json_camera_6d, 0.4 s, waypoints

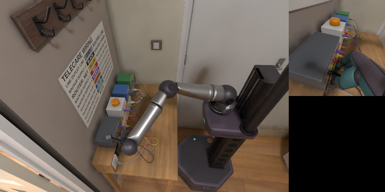R -153 264 972, -43 54 72, 18 -73 66, 0, tips 15 37 124, 18 58 126, 6 45 64, -10 41 57, -22 41 52. Base. Camera 1845, -6 -68 -73
{"arm": {"position": [-0.153, 0.264, 0.972], "rotation": [-0.883, -0.417, -0.218, 0.181, -0.728, 0.662], "gripper": 0.000, "thumb": [0.015, 0.037, 0.124], "index": [0.018, 0.058, 0.126], "middle": [0.006, 0.045, 0.064], "ring": [-0.010, 0.041, 0.057], "little": [-0.022, 0.041, 0.052]}, "base": [0.000, 0.000, 0.000]}

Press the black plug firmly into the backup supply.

{"arm": {"position": [-0.162, 0.263, 0.972], "rotation": [-0.883, -0.416, -0.219, 0.179, -0.728, 0.662], "gripper": 0.000, "thumb": [0.022, 0.070, 0.108], "index": [0.023, 0.023, 0.106], "middle": [0.006, 0.045, 0.063], "ring": [-0.010, 0.043, 0.056], "little": [-0.021, 0.041, 0.052]}, "base": [0.000, 0.000, 0.000]}
